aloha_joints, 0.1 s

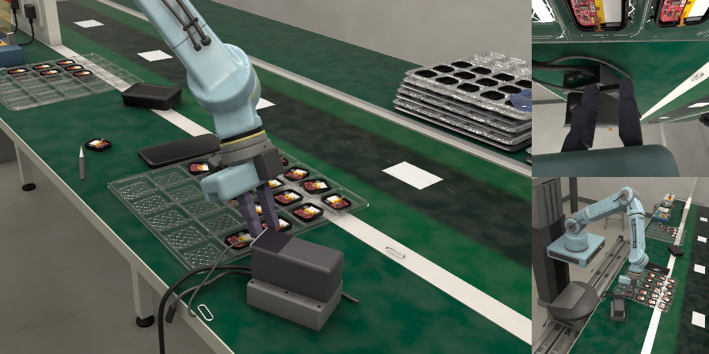R joints -2 50 -38 103 9 23 39, 547 -289 60, 6 -44 -89, 98 20 -3, 22. Torso joints 455. Camera 120 -815 484, 55 69 -47, 79 -62 2
[-0.040, 0.880, -0.661, 1.800, 0.149, 0.410, 0.673, 0.30, 0.455]

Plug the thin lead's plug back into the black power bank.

[-0.145, 0.896, -0.768, 1.882, 0.163, 0.285, 0.753, 0.17, 0.455]
